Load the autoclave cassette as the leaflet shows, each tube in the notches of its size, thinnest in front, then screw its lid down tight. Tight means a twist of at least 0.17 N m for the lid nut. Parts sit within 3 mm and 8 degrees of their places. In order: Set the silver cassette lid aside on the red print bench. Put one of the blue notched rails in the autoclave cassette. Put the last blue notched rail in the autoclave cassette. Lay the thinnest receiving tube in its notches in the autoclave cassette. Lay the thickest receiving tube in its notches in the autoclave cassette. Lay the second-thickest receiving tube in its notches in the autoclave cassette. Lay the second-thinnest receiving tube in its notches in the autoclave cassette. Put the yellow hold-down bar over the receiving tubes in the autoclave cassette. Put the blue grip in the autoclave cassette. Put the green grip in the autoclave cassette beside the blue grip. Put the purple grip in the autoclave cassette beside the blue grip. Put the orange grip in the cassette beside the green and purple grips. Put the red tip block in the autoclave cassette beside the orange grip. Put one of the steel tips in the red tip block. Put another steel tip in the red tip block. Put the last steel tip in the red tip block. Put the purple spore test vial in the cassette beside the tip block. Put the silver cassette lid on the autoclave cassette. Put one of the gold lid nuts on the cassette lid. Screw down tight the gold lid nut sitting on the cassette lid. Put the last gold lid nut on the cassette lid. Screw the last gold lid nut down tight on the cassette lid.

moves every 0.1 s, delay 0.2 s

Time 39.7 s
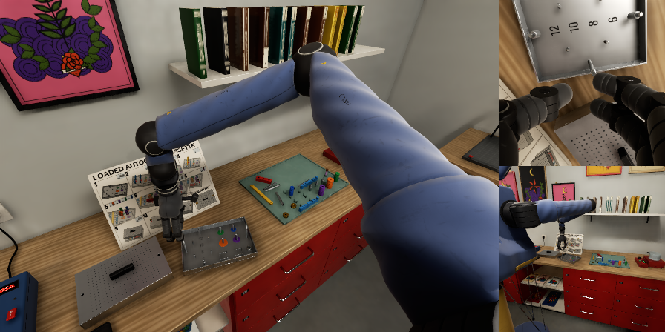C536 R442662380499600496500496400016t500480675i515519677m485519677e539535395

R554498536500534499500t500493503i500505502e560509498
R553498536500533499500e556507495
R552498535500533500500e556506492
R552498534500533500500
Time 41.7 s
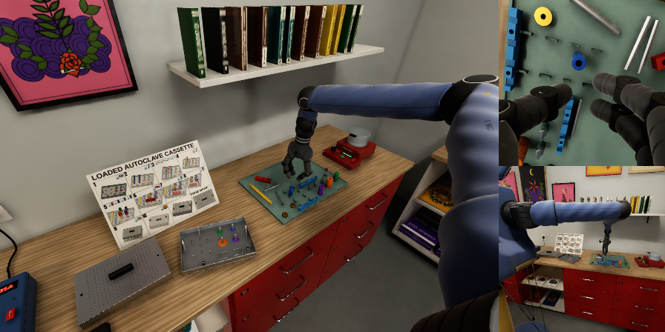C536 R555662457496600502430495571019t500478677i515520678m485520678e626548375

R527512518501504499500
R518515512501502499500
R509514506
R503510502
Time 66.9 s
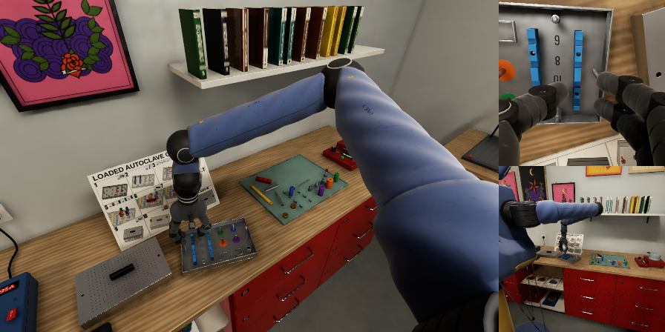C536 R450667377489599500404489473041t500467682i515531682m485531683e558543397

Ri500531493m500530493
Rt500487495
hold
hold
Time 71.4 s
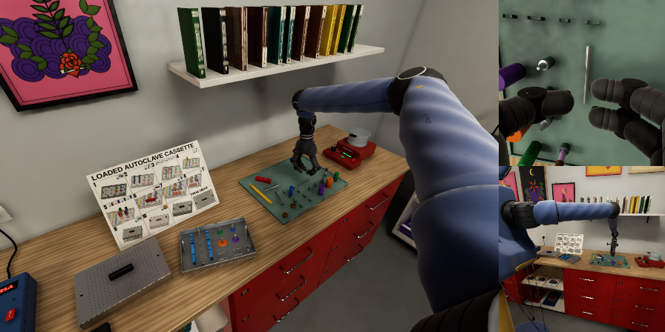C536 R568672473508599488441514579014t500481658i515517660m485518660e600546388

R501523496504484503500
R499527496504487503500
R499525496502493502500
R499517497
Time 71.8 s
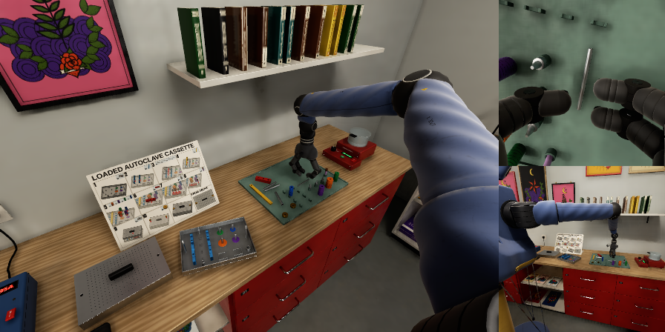C536 R568678473507600493429510570019t500478658i515520660m485520660e604548387

R499511498
R500507498501500500500
Re498511501
R500499498
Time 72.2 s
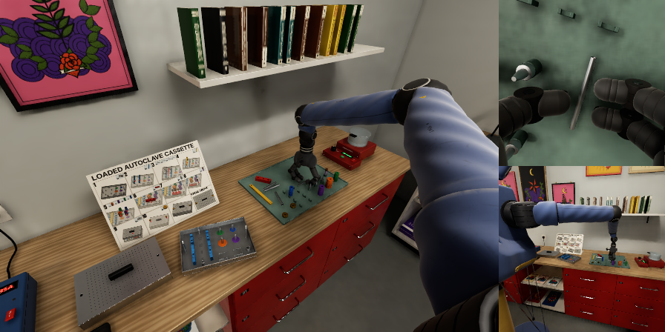C536 R568687472505600494424508565020t500478658i515520660m485520660e605553386

Ri500500501
Rm500500501
hold
hold
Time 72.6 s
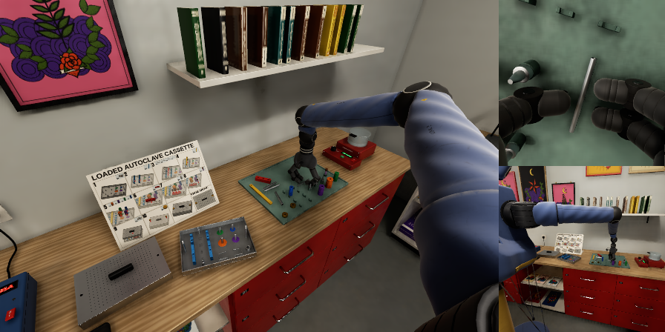C536 R568687472505600495424507565020t500478658i515520660m485520660e606554386

Ri500501501
hold
Rt500505500i500495500m500495500
hold
Ri500495500m500495500
Rt500503500i500495500m500495500
Rt500503500i500495500m500496500
Rt500503500i500495500m500495500
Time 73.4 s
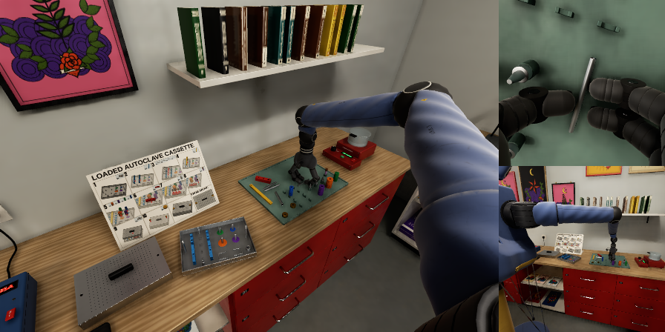C536 R568687472505600495424507565011t500482658i515516660m485516660e606554386

Rt500504500i500495500m500496500
Rt500504500i500495500m500496500
Rt500504500m500496500
Rt500500499i500500499m500501500
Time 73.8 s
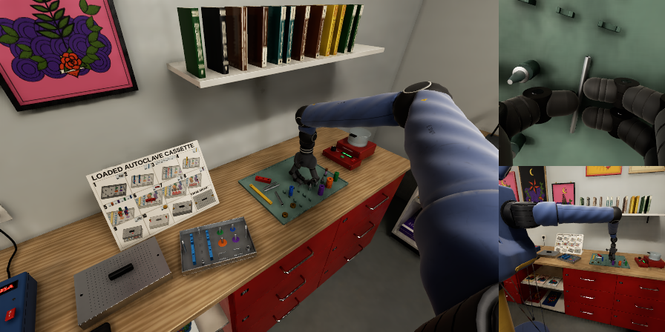C536 R568687472505600495424507565002t500486658i515510660m485511660e606554386

Rt500501498i500498498m500500499
Rt500502497i500497498m500499498
R499499499t500502499i500498500m500499500
Rt500503499m500498500
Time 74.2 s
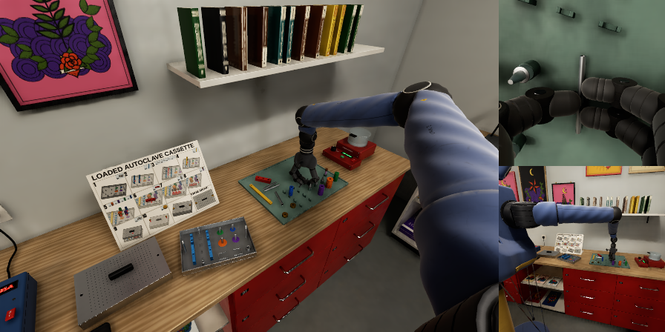C536 R568688472505600495424507565000t500487658i515509659m485509659e606554386

Ri500497499
Rt500504498m500497499
Rt500505498i500496499
R500499498
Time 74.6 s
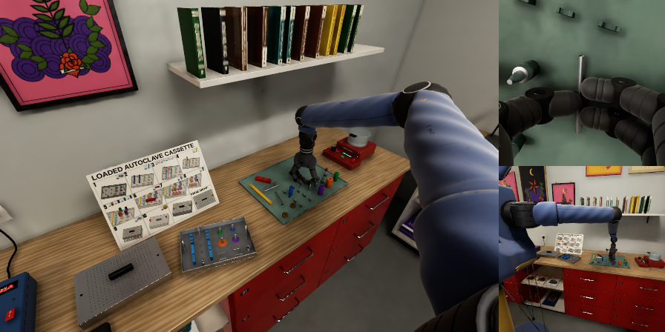C536 R568688472505600495424507565000t500487658i515508660m485509659e606554386

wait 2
R500497499
R500495499
R499492498
R499489498
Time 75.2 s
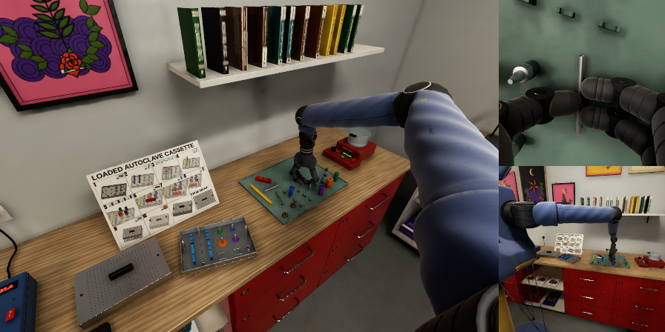C536 R568687472505600495424507565000t500488659i515508660m485509660e606554386

R499489499
R500491499
R500494499
hold
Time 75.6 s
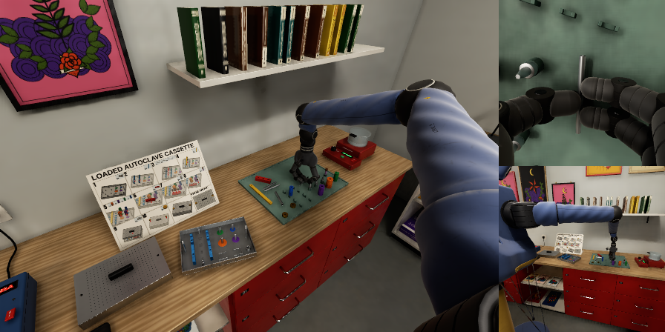C536 R568684472505600495424507565000t500488659i515508660m485509660e607553386

hold
R499498498
hold
hold
R500497498
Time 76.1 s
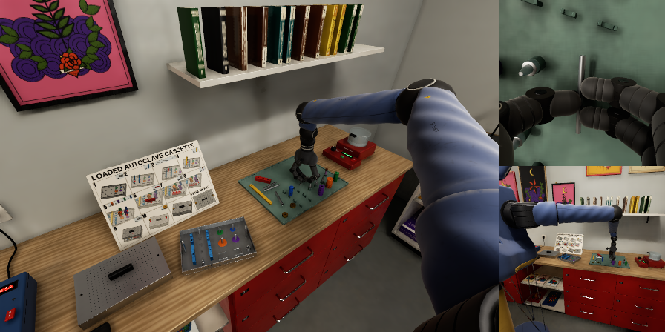C536 R568683472505600495424507565000t500488659i515508660m485509660e607552385

hold
hold
hold
R499490498
R498481497500499500500
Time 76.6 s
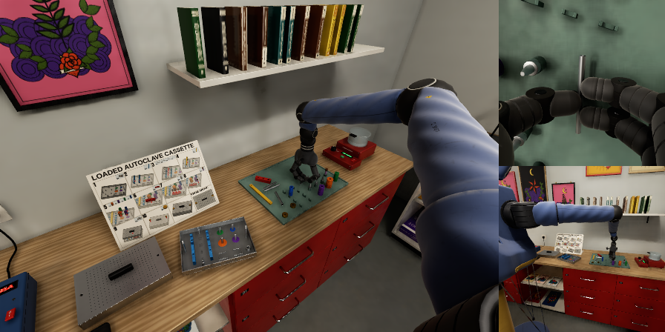C536 R568683472505600495424507565000t500488659i515508660m485509660e607552385

R494470493500498500500
R487465487500496500500
R474467475500490500500e503481497
R462476463499483500500
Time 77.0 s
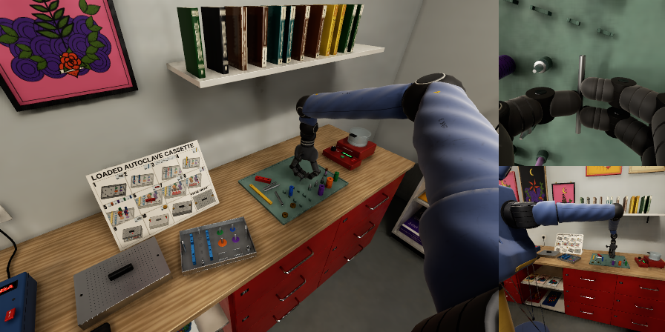C536 R566675470505600495423507564000t500488659i515508660m485509660e609549384

R455485456498475499500
R453493454498469499500
R451498453498465500500i500496497e490493504
R451500452498464501500e489491504
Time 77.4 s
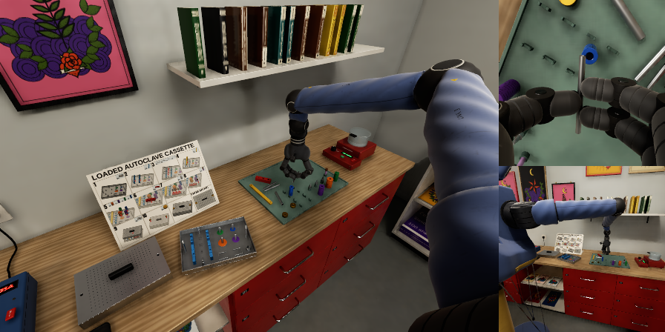C536 R551666456507600497408508539000t500488659i515508660m485509660e612541382

R451499452498463501500e484491506
R452498452498463501500
R451498454498464501500
R451498455498464501500e476494509
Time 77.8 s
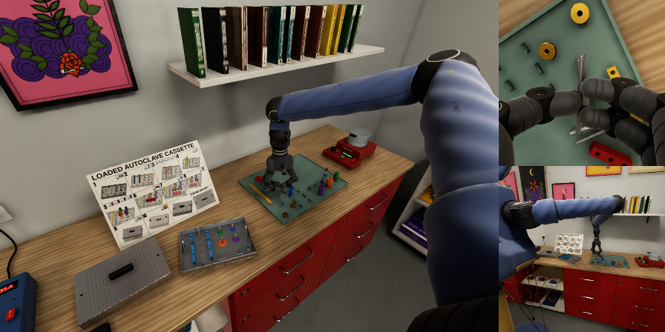C536 R531666436508600499401508488000t500488659i515508660m485509660e609537383

R450498454497463501500e472492510
R451497454498463501500e472492509
R451498453498464502500e470495509
R452499452498464502500e467496509
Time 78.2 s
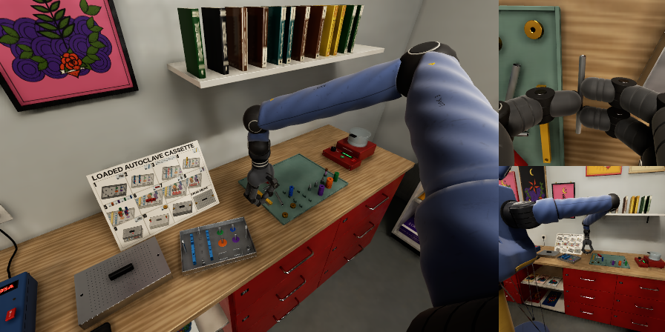C536 R511666418507600501421506439000t500488659i515508660m485509660e599534387

R452499453498463502500
R452499454498463502500
R451499453498464502500e459497508
R451498453498465502500e456496507
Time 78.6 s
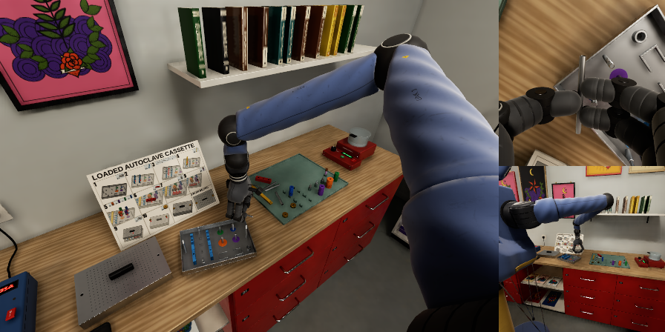C536 R491666399504600502463504407000t500488659i515508660m485509660e585530391

R453501453498468502500e455500506
R455506455498472502500e457506506
R461514461498479502500e459511505
R469519470499487501500
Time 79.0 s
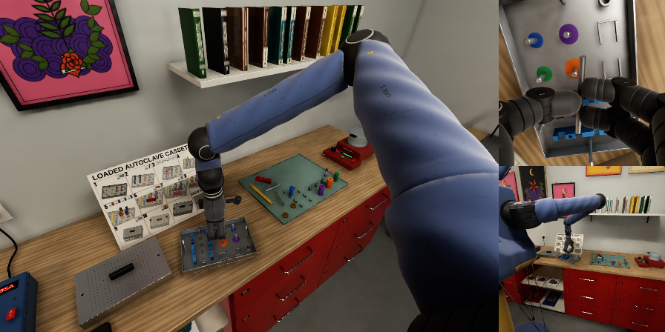C536 R472667380502600501511501401000t500488659i515508660m485509660e566528394

R479523480499493501500
R488524488499497501500
R495519494
R499513496
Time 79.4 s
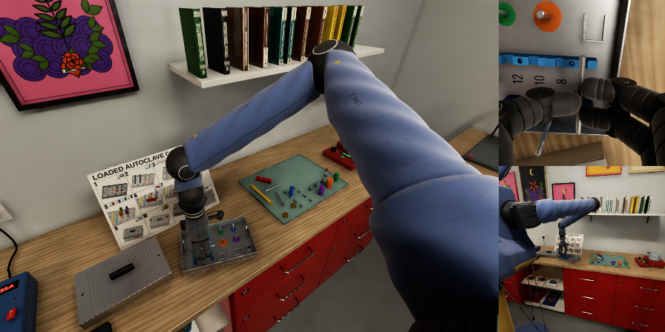C536 R460676369501600500529500404000t500488659i515508660m485509660e549534396

R500506498
hold
hold
hold
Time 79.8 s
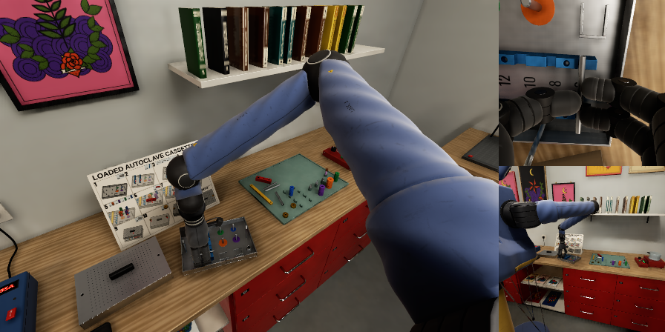C536 R459681368500600500529500404000t500488659i515508660m485509660e547539396

hold
hold
R500499500
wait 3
R500500499
hold
R501501499
